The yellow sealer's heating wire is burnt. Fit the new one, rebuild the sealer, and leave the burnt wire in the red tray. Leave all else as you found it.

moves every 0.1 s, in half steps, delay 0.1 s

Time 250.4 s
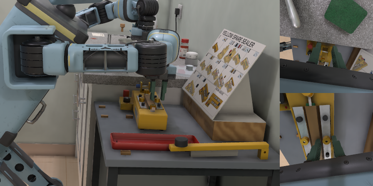C515 R526619669500600501593500536030e513567593 L511595727501600499600499510029e461554784

R498500501500388500500
R500500500500386500500
R500500500500386500500
R500500500500388500500
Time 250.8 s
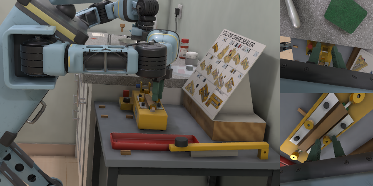C515 R526619669500600501533499594030e513569593 L511595727501600499600499510029e461554784

R500500500500388500500
R500500500500386500500e500496500
R500500500500386500500
R500500500500388500500
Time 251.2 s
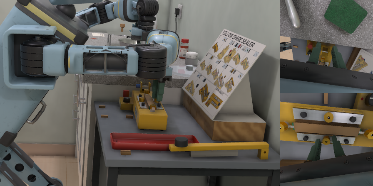C515 R526619669500600501442499581030e513569593 L511595727501600499600500510029e461554784

R500500500500402500492
R500500500500480500500
R500500500500566500490
R500500500498606501500
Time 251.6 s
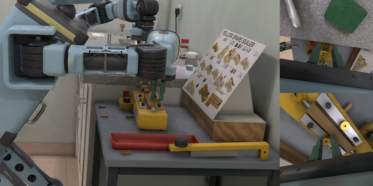C515 R526619669500600501416499555021e514570593 L511595727501600499600499510029e461554784

R500500500498614501500
R500500500500614500500
R500500500499614498500e499488498
R500500500500614500500
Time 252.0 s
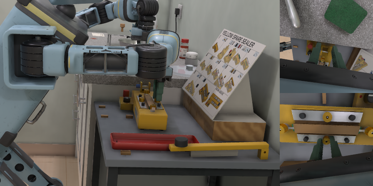C515 R526619669500600501475499597020e514569593 L511595727501600499600499510029e461554784

R500500500500614500500
R500500500500614500500
R500500500500612500500
R500500500500614500500
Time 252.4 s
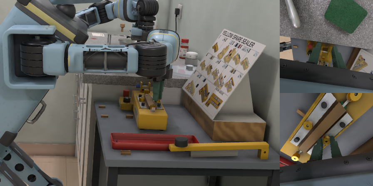C515 R526619669500600501566499575020e513568593 L511595727501600499600500510029e461554784

R500500500500612500500
R500500500500612500500
R500500500500614500500e500488503
R499500498500614500500
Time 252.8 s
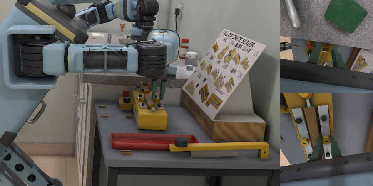C515 R526619669500600501599500512020e513568593 L511595727501600499600499510029e461554784

R499500498500612500500
R499500498498614501500
R499500498498616501500
R500500500500618500500
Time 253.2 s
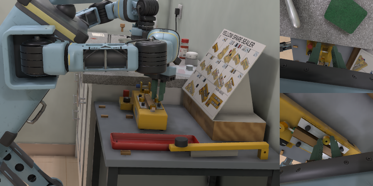C515 R526619669500600501574501433020e513566593 L511595727501600499600500510029e461554784

R499500498500616500500
R499500498500616500500e499488498
R499500498498616501500
R500500500498616501500
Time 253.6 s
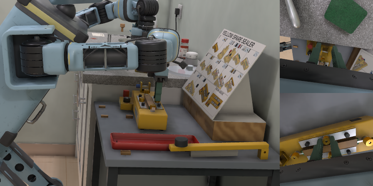C515 R526619669500600501484501401020e513564593 L511595727501600499600499510029e461554784

R500500500500616500500
R500500500500606500500
R500500500500566500500
R500500500500524500500
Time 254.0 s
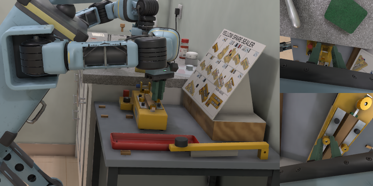C515 R526619669500600501422501437020e513563593 L511595727501600499600499510029e461554784

hold
hold
R500500500500452500515
R500500500500404500510
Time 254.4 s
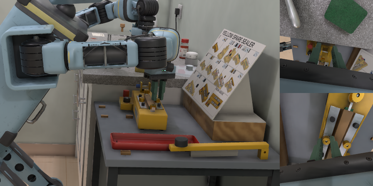C515 R526619669500600501416501446020e513563593 L511595727501600499600499510029e461554784

R500500500500386500500
R500500500500384500500
R500500500500384500500e500500500
R500500500500384500500
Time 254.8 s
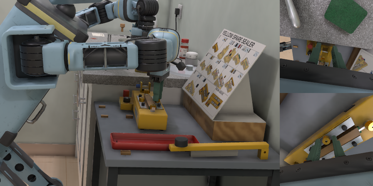C515 R526619669500600501479501402030e513565593 L511595727501600499600499510029e461554784

R500500500500384500500
R500500500500382500500
R498500501500384500500
R498500501500386500500
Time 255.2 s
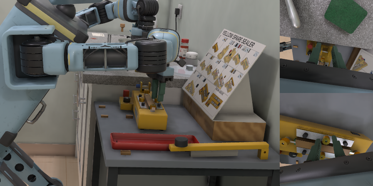C515 R526619669500600501570500428030e513566593 L511595727501600499600499510029e461554784

R500500500500386500500
R500500500500386500500
R500500500500386500500
R500500500500388500500
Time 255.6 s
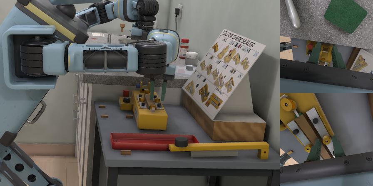C515 R526619669500600501600500495030e513567593 L511595727501600499600499510029e461554784

R500500500500388500500
R500500500500386500500e500498500
R500500500500388500500
R500500500500388500500
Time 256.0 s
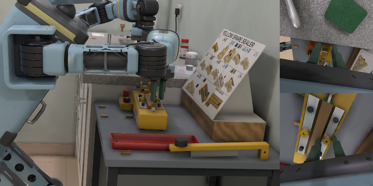C515 R526619669501600501561499579030e513568593 L511595727501600499600499510029e461554784

R500500500498386501500
R502500499498386501500
R500500500500386500500
R500500500500386500500
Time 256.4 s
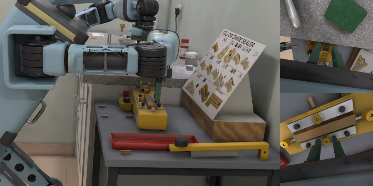C515 R526619669500600500481500598030e513569593 L511595727501600499600499510029e461554784

R500500500500388500500
R500500500498388501500
R500500500498402501492
R500500500500482500500
